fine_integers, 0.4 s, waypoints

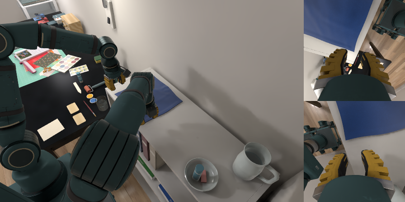R 504 34 78, 5 -1 -100, 100 -8 5, 35. L 496 268 99, 5 0 -100, -98 -17 -5, 35. Camera 250 -358 689, 39 55 -74, 80 -60 -2
50372,3356,7770,22839,21033,458,3509,49607,26765,9874,-23734,20043,-549,3549

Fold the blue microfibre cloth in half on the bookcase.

50086,8331,4604,22176,21718,489,3360,50392,28050,4971,-21823,22129,-569,3401
